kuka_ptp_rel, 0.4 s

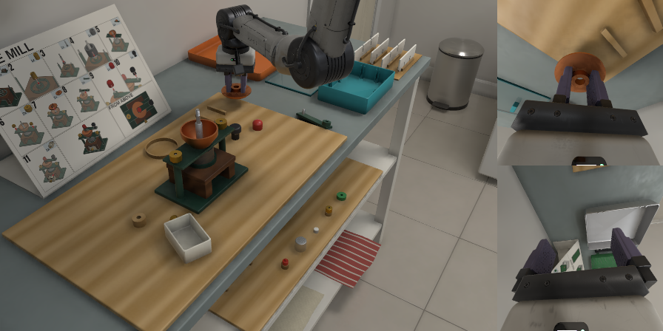R joints 49 24 -36 87 46 -115 35, 583 -214 1226, 0 0 -100, 0 100 0, 94. L joints -2 -5 -117 85 0 -90 -37, -134 -116 917, 0 -1 -100, 45 -89 0, 27. Torso joints 633. Base. Camera 829 525 1526, -68 -42 -60, -53 85 0

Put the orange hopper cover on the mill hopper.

L: PTP_REL {A1 4.96, A2 2.99, A3 1.50, A4 12.55, A5 2.85, A6 -8.07, A7 -4.33}
L: GRIP(17.1)
